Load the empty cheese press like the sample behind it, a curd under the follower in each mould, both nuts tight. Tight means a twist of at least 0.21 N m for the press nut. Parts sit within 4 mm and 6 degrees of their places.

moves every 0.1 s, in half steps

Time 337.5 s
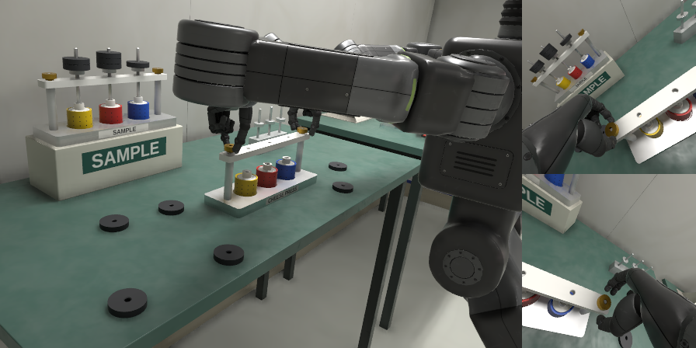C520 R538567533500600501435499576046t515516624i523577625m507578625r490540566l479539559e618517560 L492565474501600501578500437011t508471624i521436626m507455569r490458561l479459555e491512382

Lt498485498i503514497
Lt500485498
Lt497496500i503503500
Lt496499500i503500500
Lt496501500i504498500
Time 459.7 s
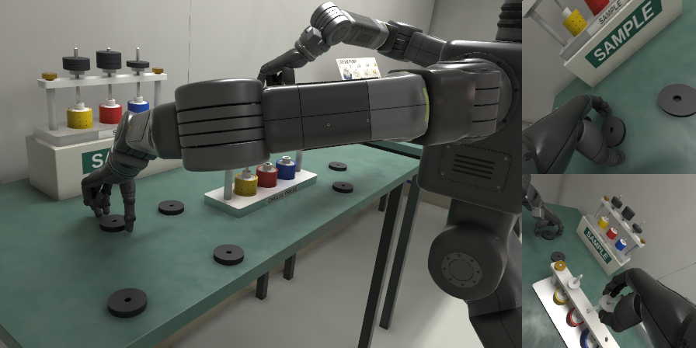C520 R515547503498600501403498525024t515526624i524565625m506566625r490543556l478542551e598506550 L438598443500600500578500437075t515498624i524408625m506408625r490460566l479461560e496526363

R504508500
R504508500
R504508500
R503508499
R503508499
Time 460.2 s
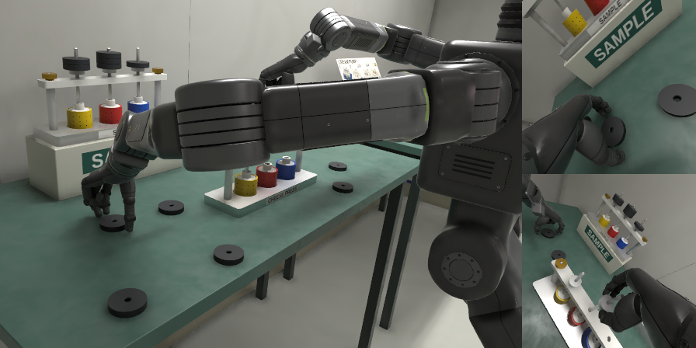C520 R515550503498600501403498525024t515526624i524565625m506566625r490543556l478542551e598507551 L438598443500600500578500437075t515498624i524408625m506408625r490460566l479461560e496526363

R503508499
R503508499
R502508501
R502508501
R503508502
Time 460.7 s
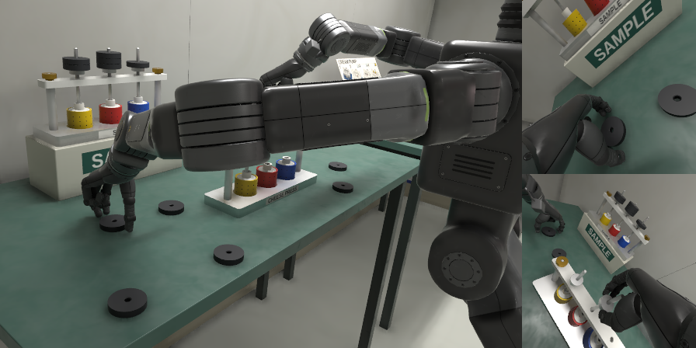C520 R514553503498600501403498525024t515526624i524565625m506566625r490543556l478542551e598509551 L438598443500600500578500437075t515498624i524408625m506408625r490460566l479461560e496526363

R503508502
R504508500
R503508499
R502508501
R502508501
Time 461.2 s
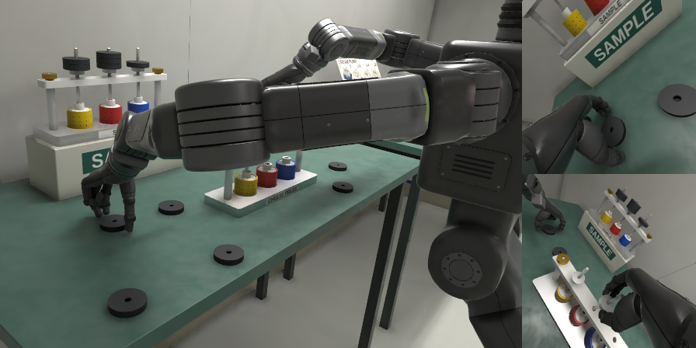C520 R514556503498600501403498525024t515526624i524565625m506566625r490543556l478542551e598511551 L438598443500600500578500437075t515498624i524408625m506408625r490460566l479461560e496526363

R502508501
R504508500
R504508500
R503510502
R502510501
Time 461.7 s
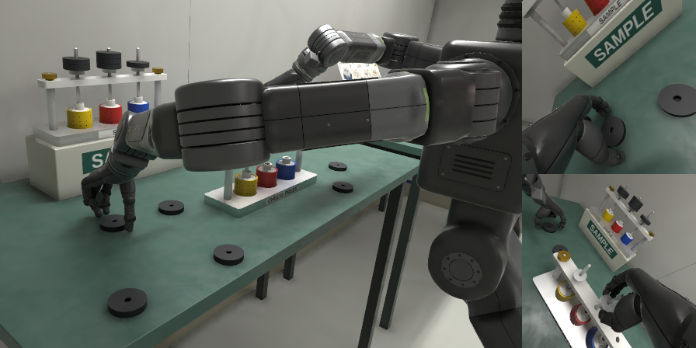C520 R515559503498600501403498525024t515526624i524565625m506566625r490543556l478542551e598513551 L438598443500600500578500437075t515498624i524408625m506408625r490460566l479461560e496526363

R503508499
R503508499
R503508499
R503508499
R503508499
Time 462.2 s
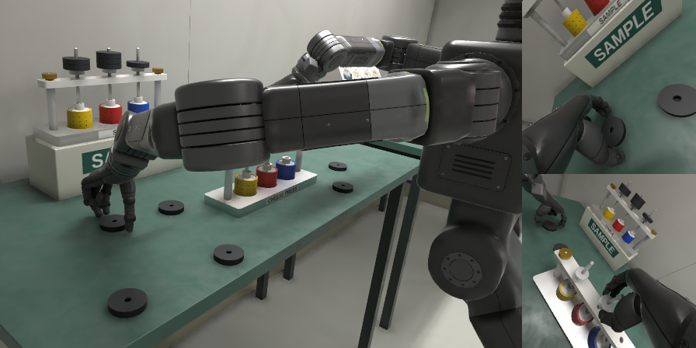C520 R515562503498600501403498525024t515526624i524565625m506566625r490543556l478542551e598514551 L438598443500600500578500437075t515498624i524408625m506408625r490460566l479461560e496526363

R502510501
R502508501
R503508502e500498500
R503508502
R502508501
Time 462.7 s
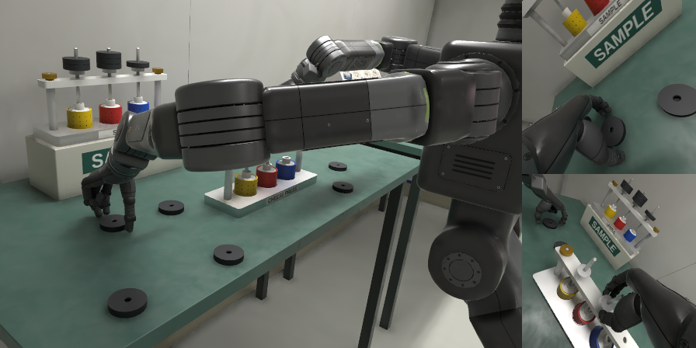C520 R515565503498600501403498525025t515526624i524565625m506566625r490543556l478542551e598515551 L438598443500600500578500437075t515498624i524408625m506408625r490460566l479461560e496526363

R502506501
hold
R502498501
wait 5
Rt501511498i499494499m500496499
Rt500503500i500499500m500499500
Rt500499500i500501500m500501500
Rt500499500i500502500m500502500
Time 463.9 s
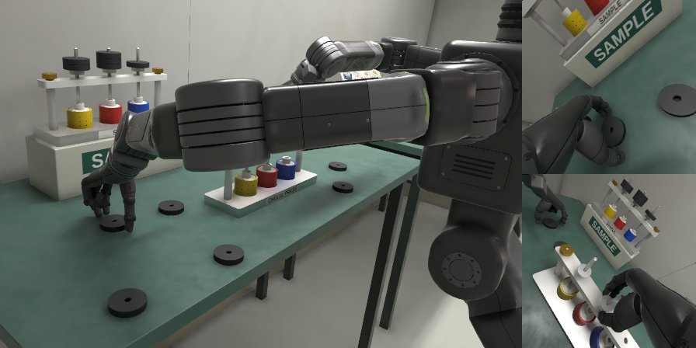C520 R514565503498600501403498525028t514524625i524566626m506566625r490543556l478542551e597516551 L438598443500600500578500437075t515498624i524408625m506408625r490460566l479461560e496526363

Rt500499500i500502500m500502500
Rt500498500i500503500m500503500
Rt500494500i500507500m500507500r500499502l500499501
Rt501489499i500512500m500512500r500498506l501497503
Rt501492500r500499504l500499504
Rr500497504l500499503
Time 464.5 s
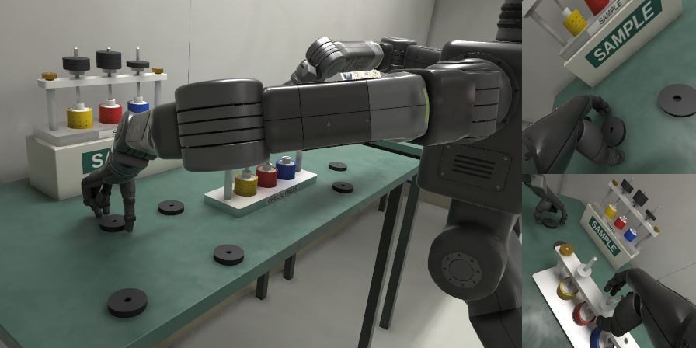C520 R514565503498600501403498525049t515514624i524578626m506578625r490541560l478540553e597516551 L438598443500600500578500437075t515498624i524408625m506408625r490460566l479461560e496526363

Rr500499505l500500505
hold
Rt500501500r500501503l501500504
Rr500500502
Rr500500501
hold
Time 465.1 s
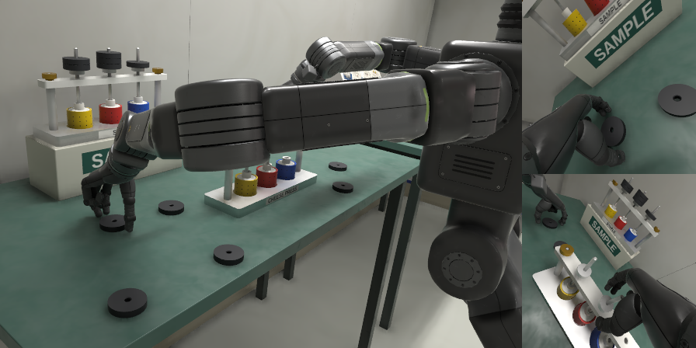C520 R514565503498600501403498525051t515514625i524579626m506580625r490540566l479539559e597516551 L438598443500600500578500437075t515498624i524408625m506408625r490460566l479461560e496526363

hold
R503488499
R503476499
R504460498
R503446502
R503428514
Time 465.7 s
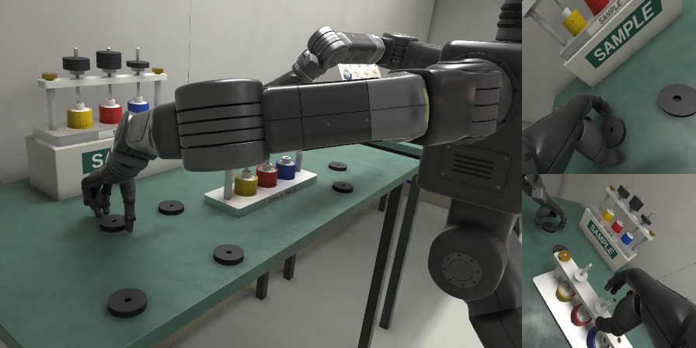C520 R514558503498600501403498525051t515514625i524580626m506580625r490540566l479539559e598512551 L438598443500600500578500437075t515498624i524408625m506408625r490460566l479461560e496526363

R502418530
R501432553500508500500
R499454575498516499500e524476511
R496480588498520499500
R494500594500520500500
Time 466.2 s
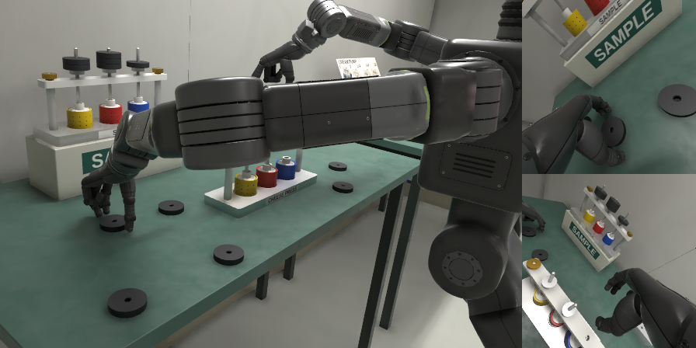C520 R513544518498600500406498534051t515514625i524580626m506580625r490540566l479539559e603505553 L438598443500600500578500437075t515498624i524408625m506408625r490460566l479461560e496525363

R495510597500518500500
R494506598500518500500
R494504601502518501500
R495506599502518501500
R496508598500518500500e511502505
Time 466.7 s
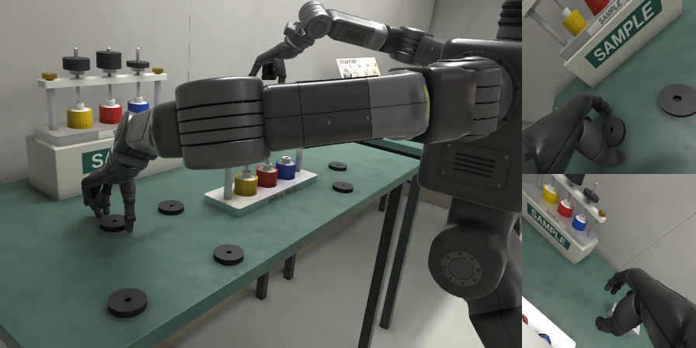C520 R511546544499600501413498549051t515514625i524580626m506580625r490540566l479539559e608509556 L438598443500600500578500437075t515498624i524408625m506408625r490460566l479461560e496526363

R496508598500518500500
R496506595502518501500
R496508595502518501500
R496510595500518500500
R495518592500520500500
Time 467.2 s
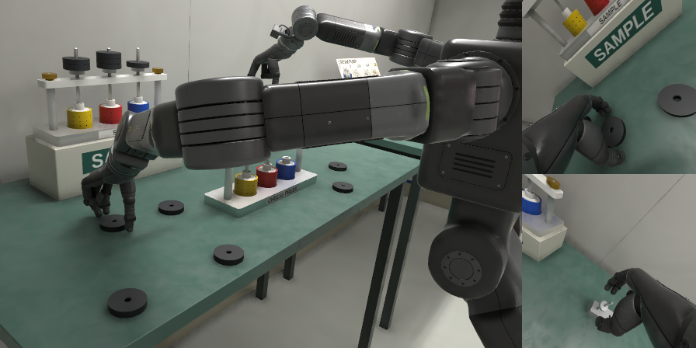C520 R510549567499600501421499562051t515514625i524580626m506580625r490540566l479539559e608510556 L438598443500600500578500437075t515498624i524408625m506408625r490460566l479461560e496526363

R497538579502518501500
R501558565502512501500
R503570543502506501500
R502574523e496530500
R503570507
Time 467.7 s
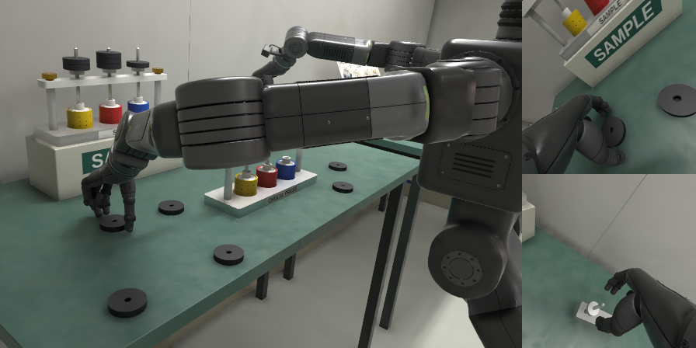C520 R509564584500600501428499570051t515514625i524580626m506580625r490540566l479539559e605518556 L438598443500600500578500437075t515498624i524408625m506408625r490460566l479461560e496526363

R503560499
R503548499500500500500
R503536499
R503522499
R503514499
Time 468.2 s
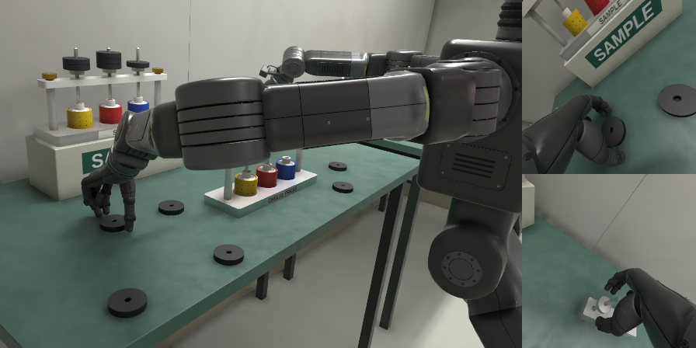C520 R509576584500600501428499570051t515514625i524580626m506580625r490540566l479539559e605523555 L438598443500600500578500437075t515498624i524408625m506408625r490460566l479461560e496526363

R504506500
R503502499
hold
R503498499
Rt500503500i500497500m500497500
R503498502t500505500i500495500m500495500
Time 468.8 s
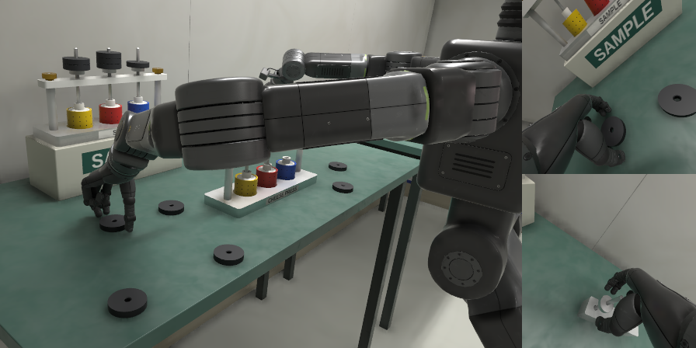C520 R509578584500600501428499570050t515514625i524579626m506579625r490540566l479539559e605524555 L438598443500600500578500437075t515498624i524408625m506408625r490460566l479461560e496526363

R501500503i500495500m500495500
Rt500505500i500494500m500495500
Rt500505500i500494500m500495500
Rt500505500i500494500m500495500
Rt499505500i500494500m500495500
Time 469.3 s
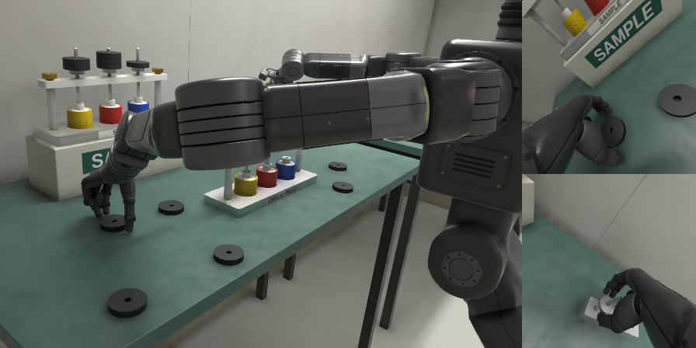C520 R508578585500600501428499570034t516522625i524570626m506571625r490540566l479539559e605524555 L438598443500600500578500437075t515498624i524408625m506408625r490460566l479461560e496526363

Rt499505500i500494500m500495500
Rt500506500i500494500m500495500
Rt500500499i500499499m500495500
Rt501505499i499497499m500499500
Rt501512497i499494498m500497498r500500498l500500499
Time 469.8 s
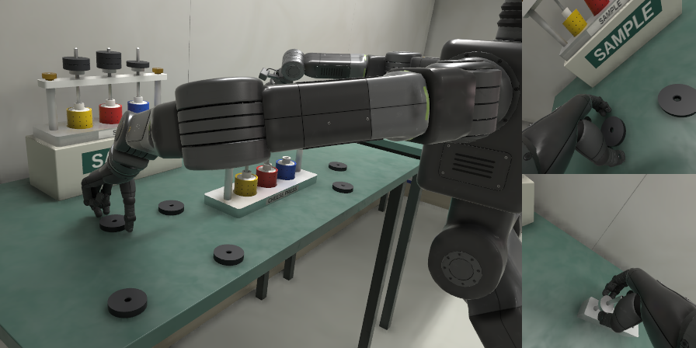C520 R508578585499600501428499570027t515523625i524565626m506566626r490540566l479539559e605524555 L438598443500600500578500437075t515498624i524408625m506408625r490460566l479461560e496526363

Rt501518496i499492499m500496498r500500497l500500497
Rt501516496i499492498m500495498
Rm500494498r500500497l501500497
Ri499491497r500500497l501501498
Rt502515496l501501498
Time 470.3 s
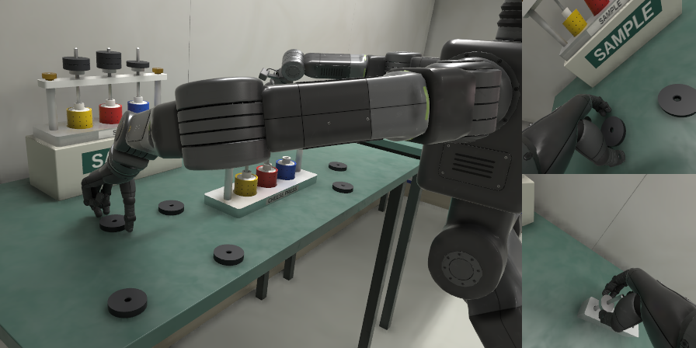C520 R508578585499600501428499570025t514526624i524565626m506566625r490540562l479540556e605524555 L438598443500600500578500437075t515498624i524408625m506408625r490460566l479461560e496526363

R503496499t502516496m500493497r500500497l500500498
R503488499l500500498
R502476501r500501497l500500498
R502460501t503517496i498491498l500501498
R503446502
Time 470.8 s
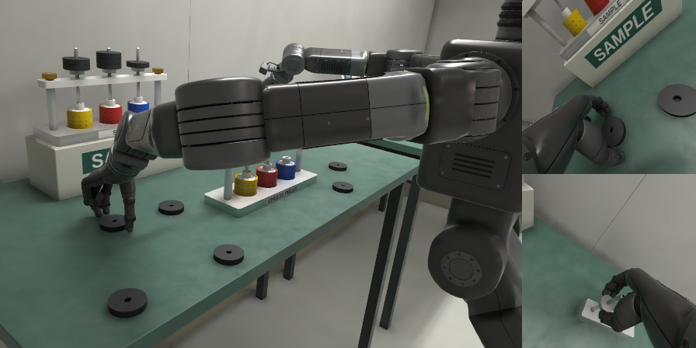C520 R508573585499600501429499570025t515526625i525565626m507566625r490541557l479541552e605522555 L438598443500600500578500437075t515498624i524408625m506408625r490460566l479461560e496526363

R502430501500498500500e497464501
R502416501500496500500r500501499l500501499
R500408500500494500500
R501402498500492500500
R506406487500488500500i498490497r499501499
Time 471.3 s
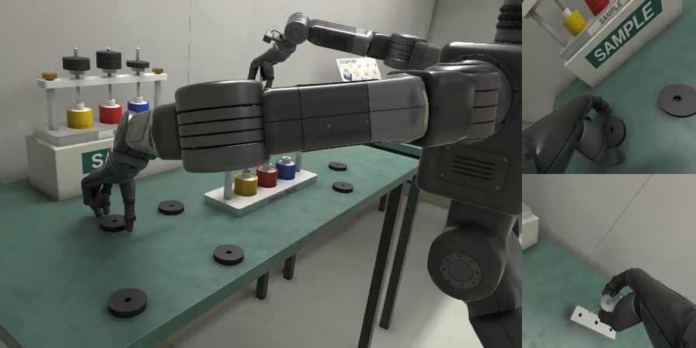C520 R508550585500600501425499566025t515526625i524565626m507566625r490542556l478542551e604513555 L438598443500600500578500437075t515498624i524408625m506408625r490460566l479461560e496526363

R511412472500488500500
R519432448500488500500e523466505
R523454427500488500500e530474510
R528476413500488500500e530486510
R528490409500488500500e527496510
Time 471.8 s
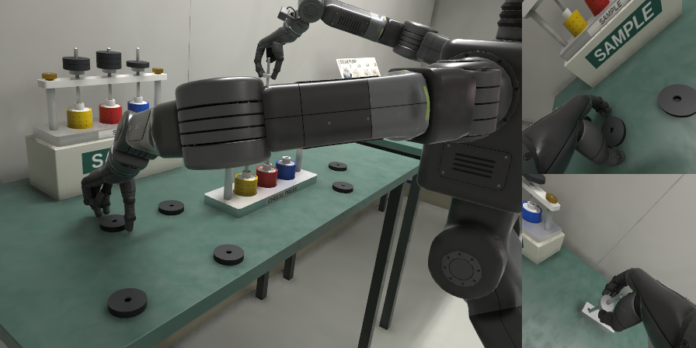C520 R512537570499600501419498558025t515526625i524565626m507566625r490542556l478542551e610505557 L438598443500600500578500437075t515498624i524408625m506408625r490460566l479461560e496526363

R530500410498490499500e523498508
R528496409498490499500e514494504
R529500407498490499500e511492502
R529498404498490499500
R529498407498490499500
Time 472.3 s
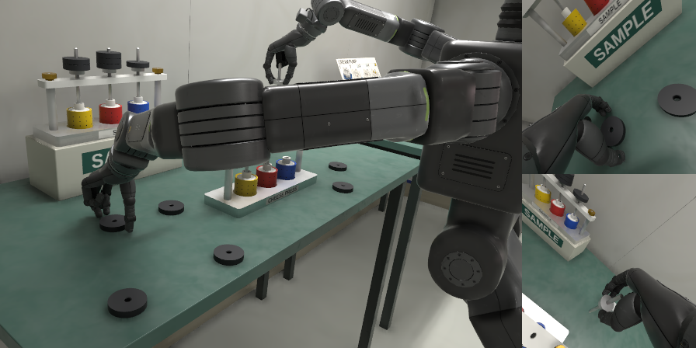C520 R520538543499600501413499550025t515526625i524565626m507566625r490542556l478542551e615504558 L438598443500600500578500437075t515498624i524408625m506408625r490460566l479461560e496526363

R526496412500490500500
R527498418500492500500
R527500425498492499500
R523506439498492499500
R518514450498494499500
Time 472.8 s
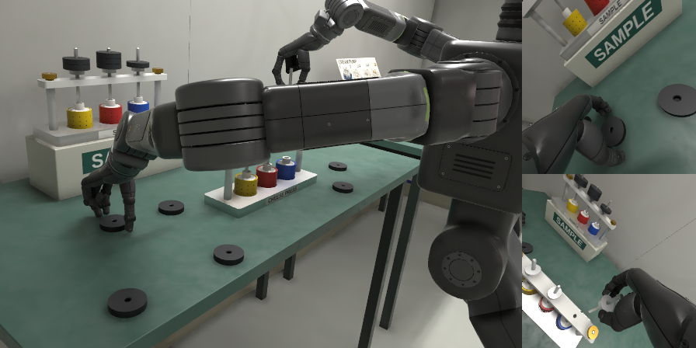C520 R526539524499600501410499543025t515526625i524565626m507566625r490542556l478542551e613503557 L438598443500600500578500437075t515498624i524408625m506408625r490460566l479461560e496526363

R513520465500496500500
R509524479
R505520492498498499500e500502500
R504514498
hold
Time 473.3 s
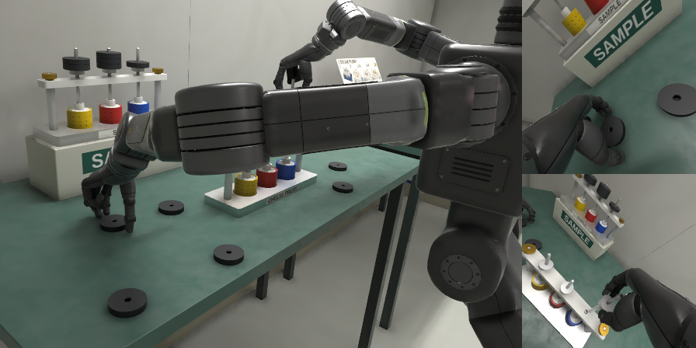C520 R527544520500600500409500541025t515526625i524565626m507566625r490542556l478542551e612504557 L438598443500600500578500437075t515498624i524408625m506408625r490460566l479461560e496527363

hold
hold
hold
R504500500501500503500
R506504499498500506500
R508508498496500507500
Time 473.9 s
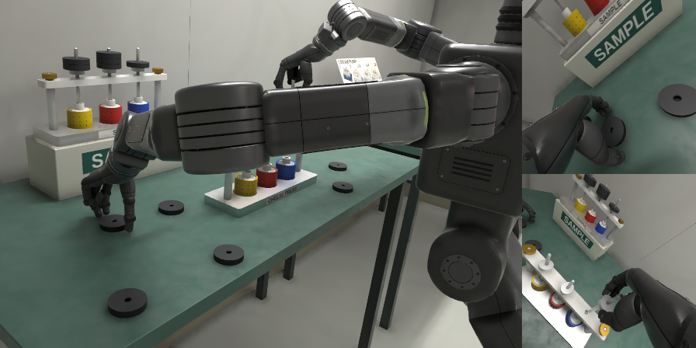C520 R527545519498600500409498541025t515526625i524565626m507566625r490542556l478542551e613505558 L438598443500600500578500437075t515498624i524408625m506408625r490460566l479461560e496527363

R508508498497500505500
R506504499498500503500
R503504499
R503506499
R503510499
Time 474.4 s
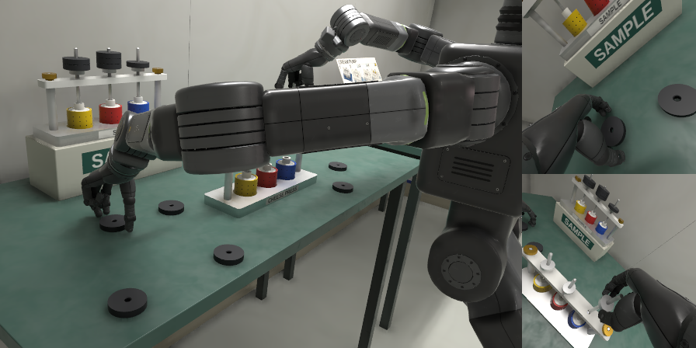C520 R527547519496600498409497542025t515526625i524565626m507566625r490542556l478542551e615507558 L438598443500600500578500437075t515498624i524408625m506408625r490460566l479461560e496527363

R503510499
R502508501
R502508501
R502508501
R503508499
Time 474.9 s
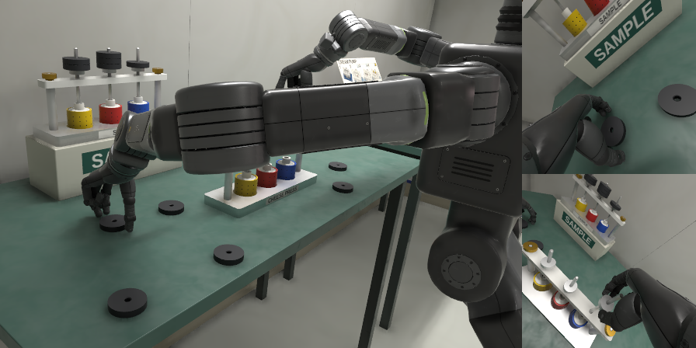C520 R527550519496600498409497541025t515526625i524565626m507566625r490542556l478542551e614509559 L438598443500600500578500437075t515498624i524408625m506408625r490460566l479461560e496527363

R504508500t501517495m499494498r500501500
R504508500
R503508502
R502508501
R503508499
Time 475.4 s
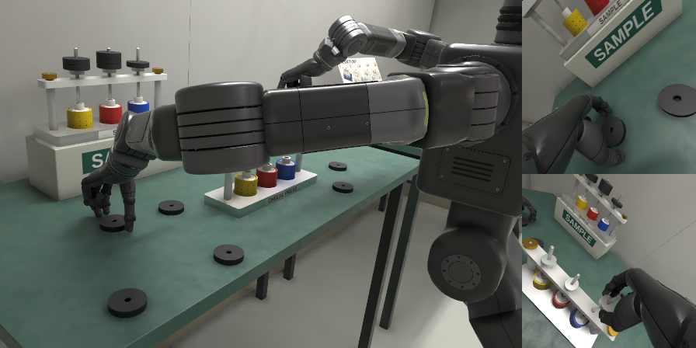C520 R527553519496600498409497541024t514526624i524565626m506566625r490543556l478542551e614510559 L438598443500600500578500437075t515498624i524408625m506408625r490460566l479461560e496527363

R503508499
R503510499
R504510500
R504508500
R504508500
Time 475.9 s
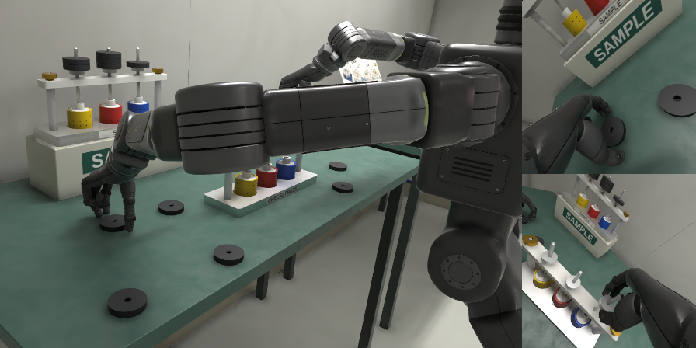C520 R527556519496600498409497542024t514526624i524565626m506566625r490543556l478542551e614512559 L438598443500600500578500437075t515498624i524408625m506408625r490460566l479461560e496527363

R503508499
R503510499
R502510501
R502510501
R503508499
